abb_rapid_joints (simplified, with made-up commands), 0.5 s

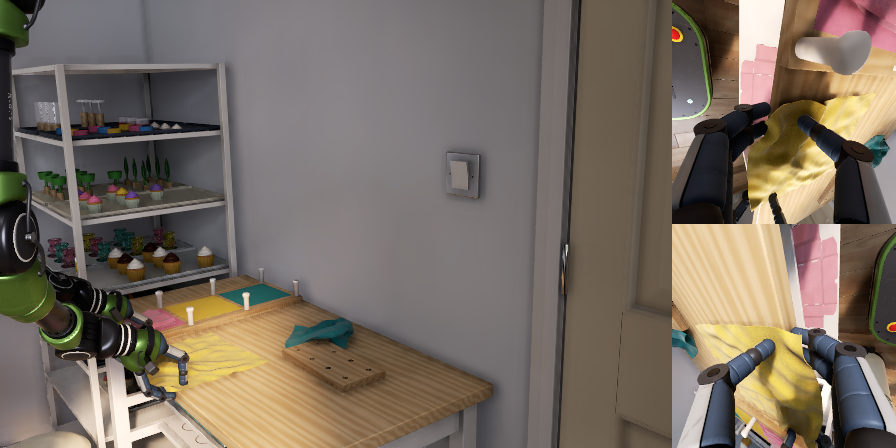R joints -53 -20 72 -96 -52 -49, 347 -101 784, 52 4 -85, -85 13 -51, 17, tips 0 -18 144, 12 15 145, -12 16 146. L joints -51 -22 79 -88 -46 -61, 347 89 797, 45 -5 -89, 89 9 45, 29, tips 0 24 145, 12 -23 147, -12 -22 147. Torso joints 802. Base. Camera -134 -1303 1383, 59 78 -21, 80 -60 -3
T_ROB_R: MoveAbsJ [-52.9,-20.4,72.0,-95.7,-52.0,-49.1], v10, fine, tool0;
T_ROB_R: g_MoveTo 16.6;
T_ROB_R: Set_thumb [0.0,-18.2,144.1];
T_ROB_R: Set_index [11.5,14.8,145.5];
T_ROB_R: Set_middle [-11.5,16.2,145.6];
T_ROB_L: MoveAbsJ [-50.9,-21.7,78.8,-87.9,-46.5,-60.9], v10, fine, tool0;
T_ROB_L: g_MoveTo 29.1;
T_ROB_L: Set_thumb [0.0,23.7,145.4];
T_ROB_L: Set_index [11.5,-22.8,146.7];
T_ROB_L: Set_middle [-11.5,-22.3,146.8];
Set_torso [802.0];
Set_base [0.0,0.0,0.0];

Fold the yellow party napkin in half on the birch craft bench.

T_ROB_R: MoveAbsJ [-52.5,-20.2,71.5,-95.9,-51.7,-48.9], v10, fine, tool0;
T_ROB_R: g_MoveTo 12.8;
T_ROB_R: Set_thumb [0.0,-16.0,143.9];
T_ROB_R: Set_index [11.5,13.8,145.2];
T_ROB_R: Set_middle [-11.5,14.3,145.2];
T_ROB_L: MoveAbsJ [-49.3,-22.7,82.4,-79.5,-43.9,-69.6], v80, fine, tool0;
T_ROB_L: g_MoveTo 45.3;
T_ROB_L: Set_thumb [0.0,31.9,145.4];
T_ROB_L: Set_index [11.5,-31.3,146.7];
T_ROB_L: Set_middle [-11.5,-30.8,146.7];
